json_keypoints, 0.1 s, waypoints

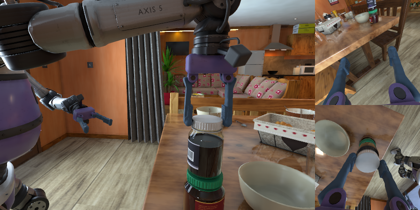R 405 -750 219, 0 0 -100, -75 67 0, 58. L 356 -257 85, 26 -92 -31, -96 -27 0, 100. Camera 119 -955 317, 60 77 -21, 79 -62 0
{"right": {"points": [405.1, -749.5, 339.3, 434.4, -775.7, 219.3, 376.1, -723.6, 219.2]}, "left": {"points": [325.1, -147.5, 122.0, 298.6, -273.8, 85.1, 414.0, -241.0, 84.9]}}

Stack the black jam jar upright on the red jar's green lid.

{"right": {"points": [404.7, -749.9, 338.1, 444.1, -785.5, 218.1, 364.9, -714.7, 218.1]}, "left": {"points": [324.7, -147.8, 123.1, 298.4, -273.8, 85.4, 413.8, -240.8, 85.5]}}
